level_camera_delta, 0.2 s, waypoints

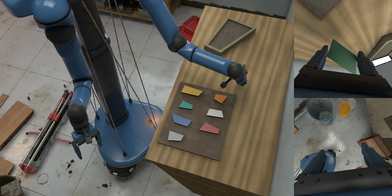R -369 1312 603, 5 95 -32, -77 -17 -62, 94. L 374 1412 1036, 29 84 46, -41 -32 85, 77. Base. Camera 1511, -7 83 55, 100 8 0

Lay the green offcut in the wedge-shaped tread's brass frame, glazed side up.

R500500500 L502498527508505516490 B500500500
